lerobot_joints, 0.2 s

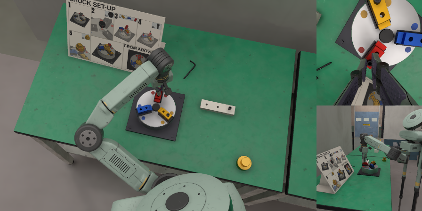R joints -52 108 68 106 66 105 106, 657 -37 968, 0 0 -100, -24 97 0, 9. Torso joints 567. Base. Camera 124 72 2256, 34 -7 -94, -16 -99 1
{"j1.pos": -52.2, "j2.pos": 108.0, "j3.pos": 68.3, "j4.pos": 105.9, "j5.pos": 65.9, "j6.pos": 104.7, "j7.pos": 105.6, "grip.pos": 8, "t1.pos": 567.2, "forward.pos": 0.0, "left.pos": 0.0, "turn_left.pos": 0.0}

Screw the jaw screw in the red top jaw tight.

{"j1.pos": -52.0, "j2.pos": 107.4, "j3.pos": 67.9, "j4.pos": 105.9, "j5.pos": 66.5, "j6.pos": 105.0, "j7.pos": 134.3, "grip.pos": 0, "t1.pos": 567.2, "forward.pos": -0.2, "left.pos": 0.0, "turn_left.pos": 0.0}
